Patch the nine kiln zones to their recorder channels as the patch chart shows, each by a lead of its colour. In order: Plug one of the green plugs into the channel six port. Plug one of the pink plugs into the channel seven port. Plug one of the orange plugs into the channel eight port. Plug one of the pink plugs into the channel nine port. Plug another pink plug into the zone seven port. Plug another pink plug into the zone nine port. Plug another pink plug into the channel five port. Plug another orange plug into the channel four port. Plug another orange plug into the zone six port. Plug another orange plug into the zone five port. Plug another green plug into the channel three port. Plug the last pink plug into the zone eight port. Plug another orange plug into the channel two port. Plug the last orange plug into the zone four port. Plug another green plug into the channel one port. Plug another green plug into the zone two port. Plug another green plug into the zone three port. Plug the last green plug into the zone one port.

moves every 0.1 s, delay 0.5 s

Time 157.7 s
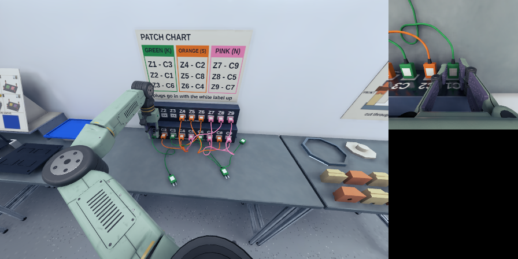C538 R446614383500600499400500508024e432569296

R501500500499501500512
R501500501
hold
hold
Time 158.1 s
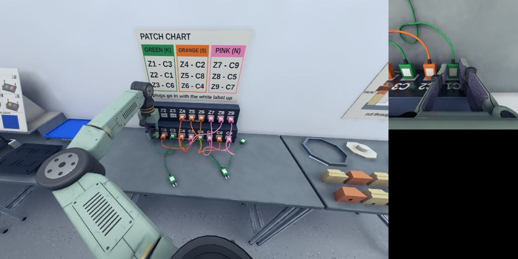C539 R446614382500600501400499508024e431569293

hold
hold
hold
R500485499500493500500
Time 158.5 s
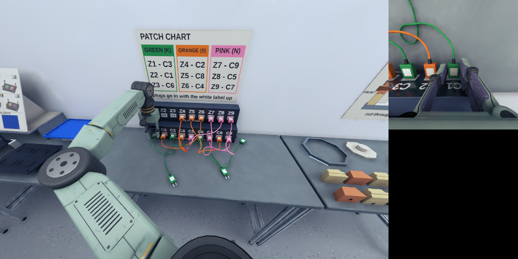C538 R446614382500600500400500509033e431569294

R500469498500486500500
R500459497500478500500
R500458497500470500500
R499461497500462500500
R500465497500457500500
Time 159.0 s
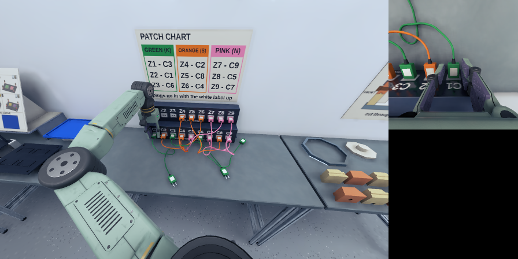C538 R446614382500600500400500508036e431569294

R502469494500454500500
R505473491500455500500
R508483483500454499500
R512494476500454499500
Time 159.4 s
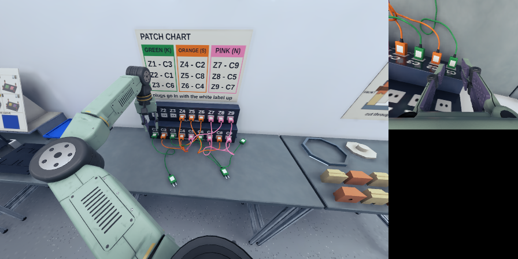C538 R446598381499600500404500472036e433561294

R514504474500455500500
R515509473500454500500
R514512474500456499500
R514514475499455499500
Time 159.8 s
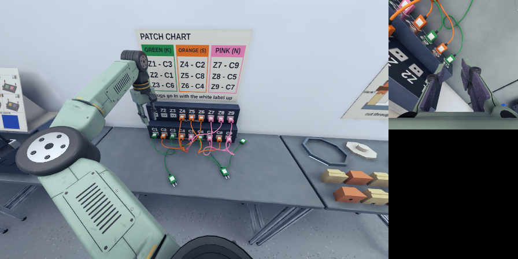C538 R447585378499600500440500420036e435552293

R514514475499455499500
R514515475500455499500
R513514475500455499500e491504481
R514515475500454499500e492503482
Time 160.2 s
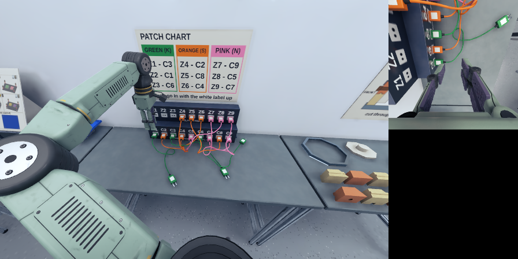C538 R453587367499600501502501400036e431549284

R514515476500455499500e495498481
R514515475499454500500e494502483
R514514475499454499500e494505485
R514514476500455499500e493511488
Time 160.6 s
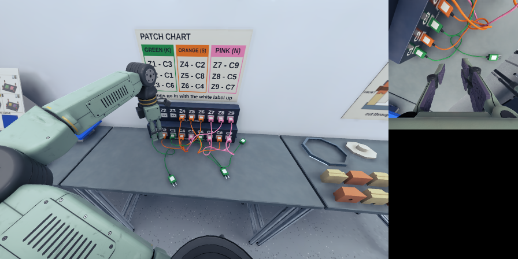C538 R459593357500600501561501421036e428546274

R514515474500454500500e494506484
R515516472500456500500e495506484
R516517470499464499500e494509485
R517517470499474499500e494508485
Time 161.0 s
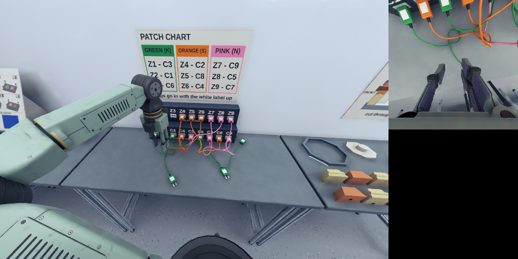C538 R465599346500600500597501474036e425547266

R514514475500485499500
R511510481500494500500
R506504490
R502501497
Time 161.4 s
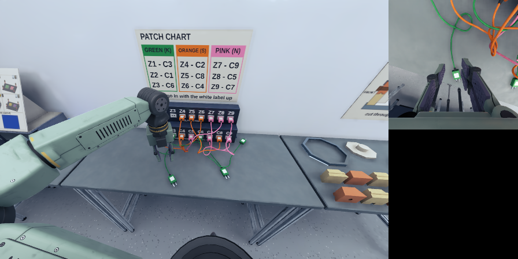C538 R472606334500600501591500541036e422551258

hold
hold
R500510499
R500520499499500499500
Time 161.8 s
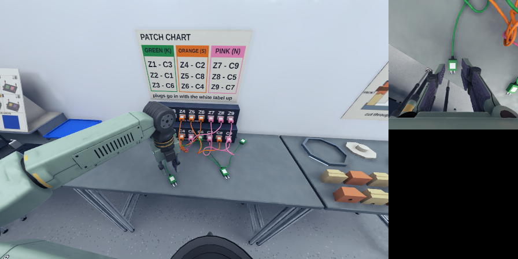C538 R477611326499600501585500553036e422552254

R499525499
R499523499
R500517499
R500512499
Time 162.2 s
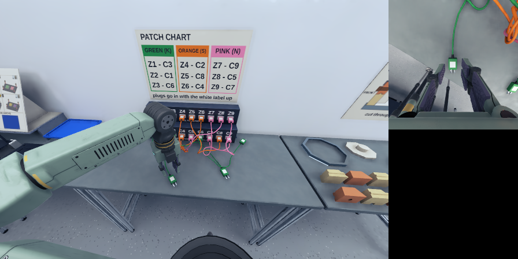C538 R477611326500600500585500553036e422552254

R500507500
hold
hold
R500500500500500500464
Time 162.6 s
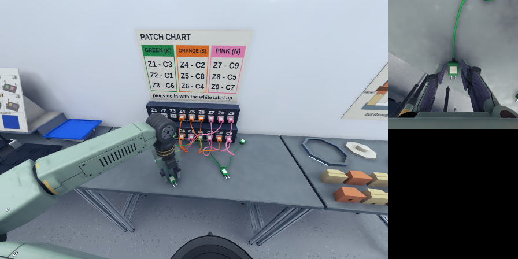C538 R476622325501600499585500553036e420556255

hold
hold
hold
hold
hold
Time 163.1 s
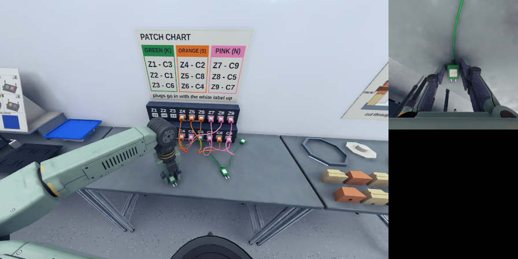C538 R476624325501600500585500553036e420557255

hold
hold
hold
hold
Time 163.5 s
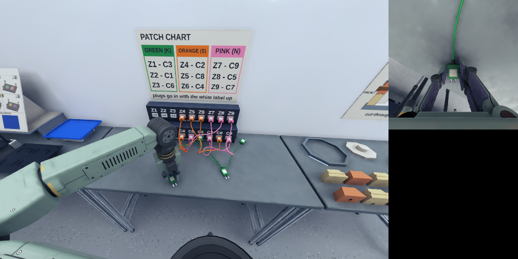C538 R476624325501600499585500553024e420557255

R499487501
R499475503500504500500
R498466505500517500500
R497465507500531500500
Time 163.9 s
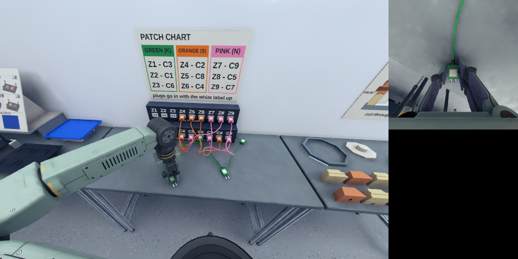C538 R476624325501600499585500553024e420557255

R496469510500539500500
R496476513500544500500
R495483515499545500500
R495486517500545500500e502505517
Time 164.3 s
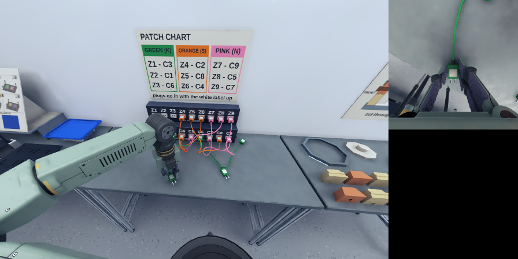C538 R476617326501600500587500549024e421554254

R494488518500545500500e504498515
R494489519500545501500e503501516
R494491519500545501500e505494514
R494492520501545500500e505494512
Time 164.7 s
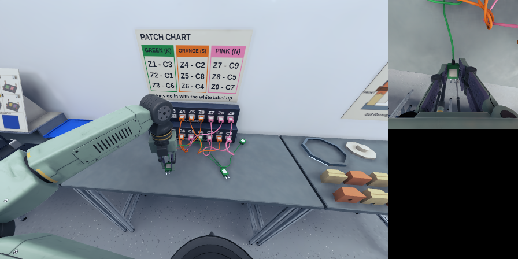C538 R475605330501600500600499493024e421557260

R493491520501545500500e505494512
R493491520501545500500e506493512
R493491520500545500500e505497513
R494491521500546500500e505502516
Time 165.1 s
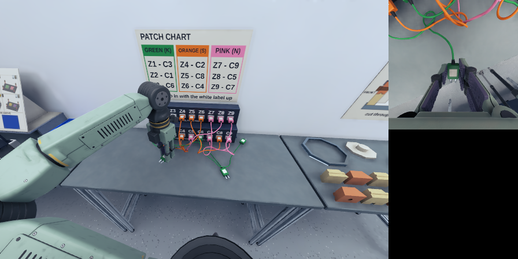C538 R472600338500600499576499435024e422556266

R494491521501545500500e506496514
R494492520501544500500e506496512
R493491520501545500500e506501516
R493492520501545500500e507496513
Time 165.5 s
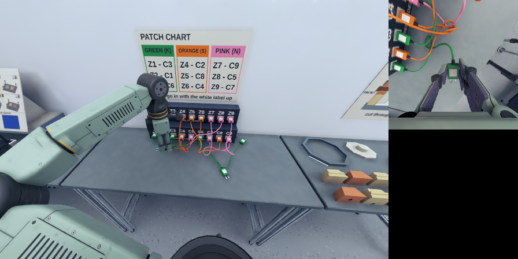C538 R469597345500600499530499404024e424554270

R493491521501545501500e508493513
R494491520501546501500e507499515
R494491522501546500500
R492491524501545500500
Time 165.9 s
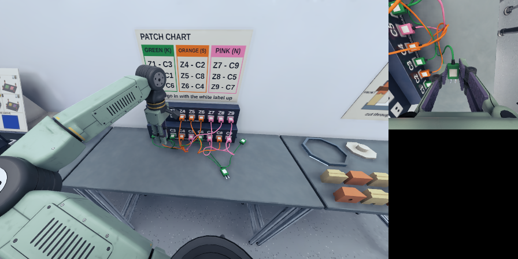C538 R466592355500600500458500409024e427554278

R490491531501540500500
R489493537501534500500
R492504538500521501500
R495514534
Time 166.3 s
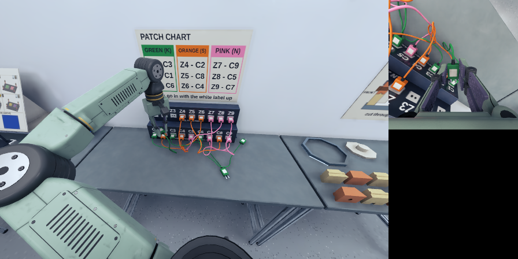C538 R464589362500600501416500446024e429553282

R499516525501501501500
R500513515
R500508507
hold
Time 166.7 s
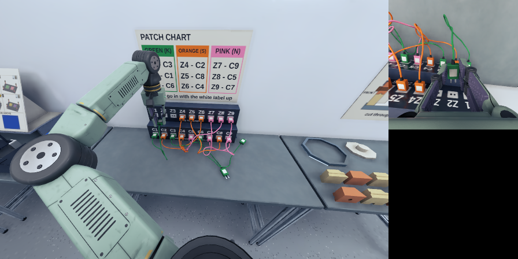C538 R460586375502600501400502500024e434555293

hold
hold
hold
hold
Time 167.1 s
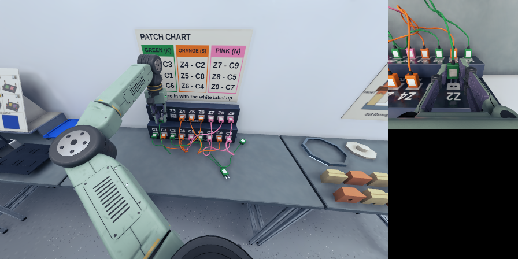C539 R459591385501600501400501508024e439558301

R500499502500501500500
R500498504499501501500
R501498506
R501499507
R500500508
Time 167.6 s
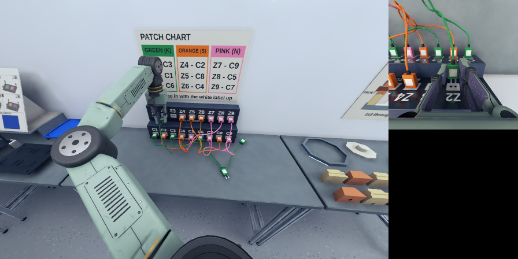C538 R459592386501600501400500507024e439558301

R501501509
R501500510
R501500511
R501500511
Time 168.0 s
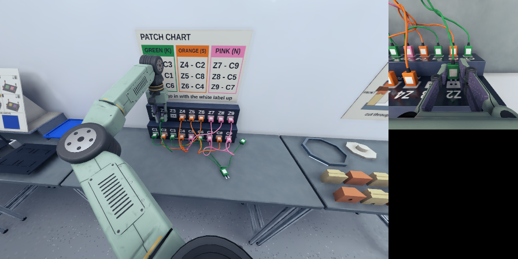C538 R459591388500600500400500508024e442557304

R501501511
R501501510
hold
hold
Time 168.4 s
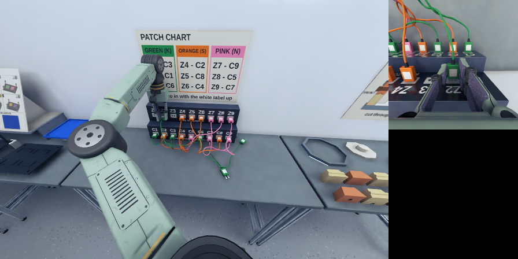C538 R459591391500600499400500508024e444557306

R501501502
R500501498
R500500497
hold
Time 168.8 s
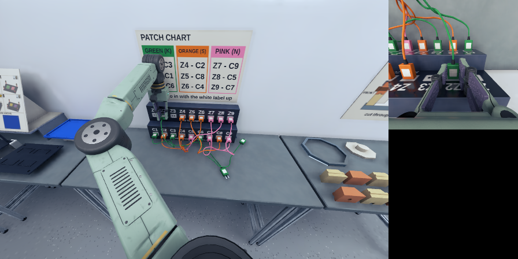C538 R459591393500600498400500508024e446557309

hold
hold
R501500499499501499512
R501500500
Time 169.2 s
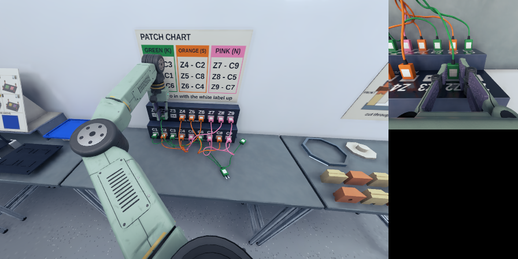C539 R459591392499600501400499508024e444557306

hold
R500500501
hold
hold
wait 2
